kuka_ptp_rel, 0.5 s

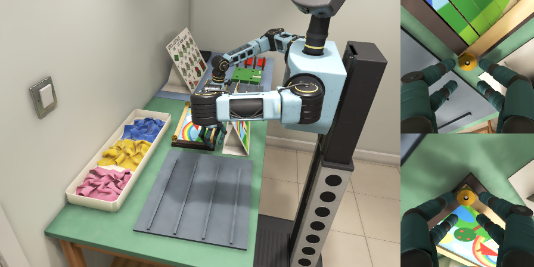R joints 70 73 -90 112 -102 70 78, 423 -307 51, 5 7 -100, -79 61 0, 32, tips 18 -24 131, 19 24 131, -19 22 131, -19 -22 131. L joints 85 15 -107 101 -95 76 -42, 367 4 52, -6 5 -100, -63 -78 0, 31, tips 19 23 131, 19 -24 131, -19 -23 131, -19 23 131. Torso joints 709. Base. Camera 181 1044 798, 19 -81 -56, -97 -24 2

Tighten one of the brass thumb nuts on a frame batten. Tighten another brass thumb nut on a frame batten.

R: PTP_REL {A1 0.27, A2 -0.42, A3 -0.21, A4 -0.28, A5 2.89, A6 4.00, A7 -59.86}
R: GRIP(31.3)
L: PTP_REL {A1 -2.28, A2 0.60, A3 2.02, A4 -0.04, A5 -1.76, A6 -3.03, A7 58.92}
L: GRIP(30.5)
